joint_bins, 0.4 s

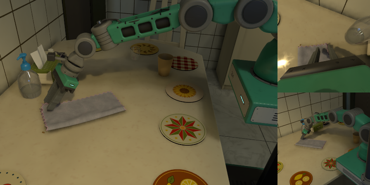R joints -1 72 15 30 -15 31 -27, 844 95 802, 51 24 -83, 60 -79 14, 33. Torso joints 542. Camera 454 792 1357, 7 -83 -55, -99 -12 5

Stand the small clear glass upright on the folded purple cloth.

144 68 155 173 133 122 135 92 128
